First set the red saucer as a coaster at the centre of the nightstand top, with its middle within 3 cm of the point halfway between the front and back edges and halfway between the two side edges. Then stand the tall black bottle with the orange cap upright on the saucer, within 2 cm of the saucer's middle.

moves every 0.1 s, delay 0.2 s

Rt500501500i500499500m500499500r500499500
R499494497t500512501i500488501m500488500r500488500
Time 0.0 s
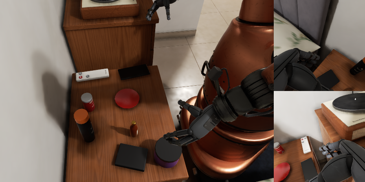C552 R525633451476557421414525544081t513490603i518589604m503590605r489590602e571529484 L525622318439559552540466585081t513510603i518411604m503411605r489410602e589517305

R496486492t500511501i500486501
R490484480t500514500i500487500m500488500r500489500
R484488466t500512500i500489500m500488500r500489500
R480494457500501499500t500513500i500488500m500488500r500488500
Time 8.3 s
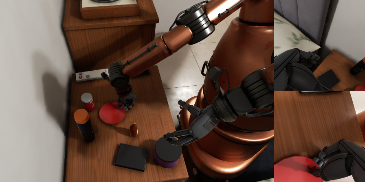C552 R485694377463589473573546551008t512528605i518549605m503546606r489545603e547601389 L525622318439559552540466585081t513510603i518411604m503411605r489410602e589517305

Rt504532485i499484493m500495496r501497499
Rt506538478i499480490m501490495r501495498
Rt505535480i499480490r501493497
Rt505533480m501489494
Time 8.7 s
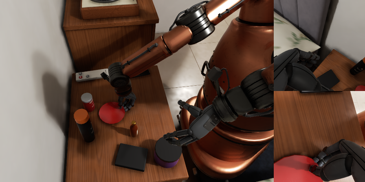C552 R485694377463589473573546551001t513534603i516547605m504547605r489545603e547601389 L525622317439559552540466585081t513510603i518411604m503411605r489410602e589517305

Ri500479489
R501501501t505532481r502492497
hold
R501501501500500501500
R500500502497501505500
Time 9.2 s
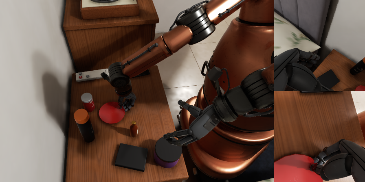C552 R485694377462589473573546551000t513534603i517547605m504547605r489544603e547601389 L525622318439559552540466585081t513510603i518411604m503411605r489410602e589517305

R501498502494501509500
R502496502493501511500
R502494503492501512500t503531481r501495497
R502490503492500512500
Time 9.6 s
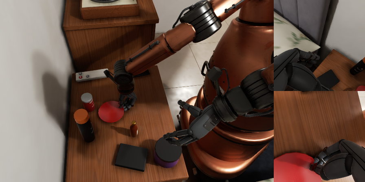C552 R485693377452581467567558546000t514534603i517546604m504545604r490542602e549592382 L525622318439559552540466585081t513510603i518411604m503411605r489410602e589517305

R502486502493500510500
R502481501496500507500m500493497r500498499
R502476500498499504500t503533480r500499500
R506472496498498503500
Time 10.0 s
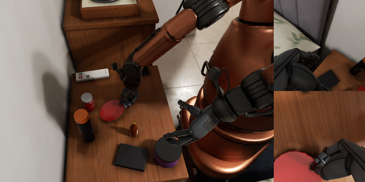C552 R486687378441570459557572540000t514534604i517545604m504543602r490540600e548578382 L525622318439559552540466585081t513510603i518411604m503411605r489410602e589517305

R511473493498498502500
R514488492498498502500e504481498
R514506492498498502500
R509514495
